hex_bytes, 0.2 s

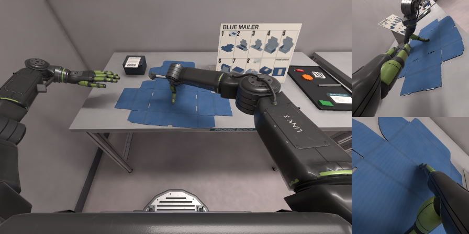R -7 495 550, 0 100 -2, 8 2 100, 96, tips 15 -37 106, 27 143 97, 5 154 102, -17 145 97, -38 124 84. L -348 414 471, 38 92 10, -89 39 -23, 29, tips 55 -104 74, 26 -143 97, 5 -153 102, -18 -145 97, -40 -123 85. Base. Head 0 52. Camera 1309, 0 79 61, 100 0 0

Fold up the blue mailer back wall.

7ED78B7FF8227FE7E40008008008008008008007F57F4807800800800800800800800800800800800800B14800800800800800800800800800800800800800800800800800800800800
